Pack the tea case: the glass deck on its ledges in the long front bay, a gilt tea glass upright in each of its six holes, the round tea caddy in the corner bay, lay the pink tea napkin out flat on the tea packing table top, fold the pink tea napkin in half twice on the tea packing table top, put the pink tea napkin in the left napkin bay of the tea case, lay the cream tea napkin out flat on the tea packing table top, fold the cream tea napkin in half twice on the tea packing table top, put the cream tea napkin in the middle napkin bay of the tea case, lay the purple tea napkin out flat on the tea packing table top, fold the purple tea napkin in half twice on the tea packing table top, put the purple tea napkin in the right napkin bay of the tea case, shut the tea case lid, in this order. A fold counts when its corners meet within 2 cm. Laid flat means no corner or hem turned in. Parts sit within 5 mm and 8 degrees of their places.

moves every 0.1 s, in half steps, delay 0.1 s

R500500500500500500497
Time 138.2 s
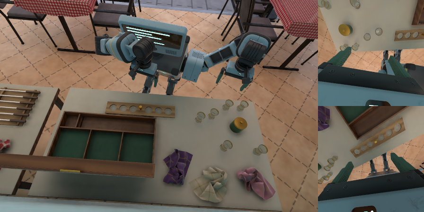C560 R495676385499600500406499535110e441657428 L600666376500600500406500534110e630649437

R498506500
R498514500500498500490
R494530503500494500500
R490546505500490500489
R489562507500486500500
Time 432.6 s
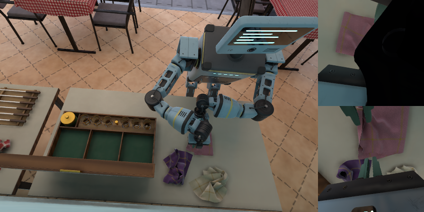C560 R571743322506600493600494494011e510701373 L574743346498590457400501505011e652691356

R518478502500500504500 L516480505
R518476504500500504500 L515480509
R516478505500500504500 L517480509
R514480503 L515482507
R514482501500500502500 L512484505
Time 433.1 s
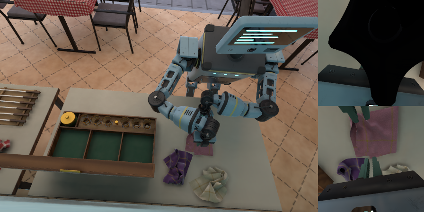C560 R576738322502600493600497494011e514699370 L579738348498590457400501505011e655689355

R512488499500500502500 L510488503
R508492499 L506492503
R504496500 L502496502
hold
R500500500
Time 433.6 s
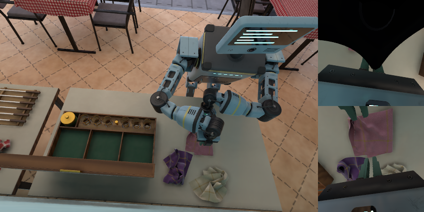C560 R578735322501600493600499494011e516697368 L581735349498590457400501505011e656688354

hold
R500500500500500502504
R498502500
R494504501
R488510503500500502500
R480516506500500504506
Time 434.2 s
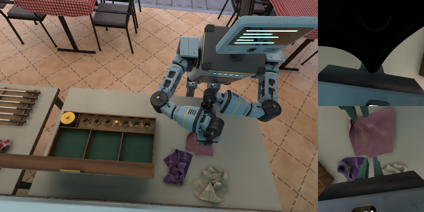C560 R577735323500600493600500494015e516698369 L581735349498590457400501505011e656688354

R476522506501500508500e485500509
R472526506501500508504
R471528509501500508500
R471530511501500508500 L500500500
R473530510501500508500
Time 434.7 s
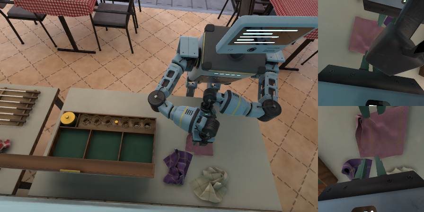C560 R570742324493600494600506494025e511699371 L581735349498590457400501505011e656687354

R477532510501500508500
R483536509501500506500
R487538509500500504504
R491536507500500504500
R494534503
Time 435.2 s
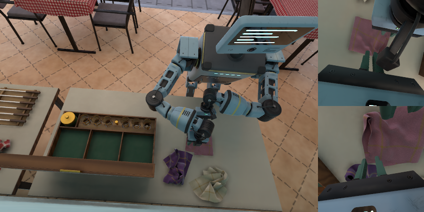C560 R565751327488599494599512494029e509703374 L581735349498590457400501505011e656687354

R496526502500500500497
R498516502500500500500
R500508500
hold
hold
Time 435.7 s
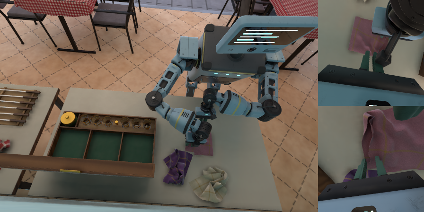C560 R564757327487599494599513494026e509705375 L581735349498590457400501505011e656687354

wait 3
R500502500
R500504500
hold
R500504500
hold
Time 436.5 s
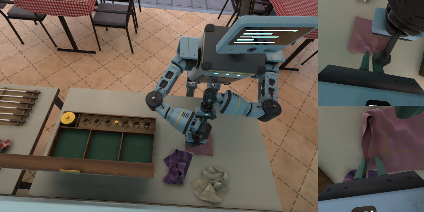C560 R564757327487599494599513494026e509705375 L581735349498590457400501505011e656687354

R500504500
hold
hold
R498504500
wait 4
R498502498
R497502494
R499504492
R499502490
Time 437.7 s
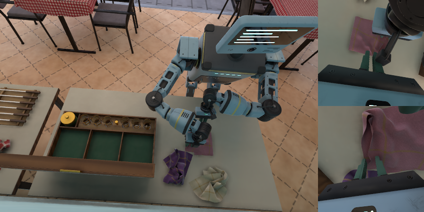C560 R564758327487599494599513494026e509705375 L581735349498590457400501505011e656687354

R499502490
R499502488
R499502488
R499502490
R497502492
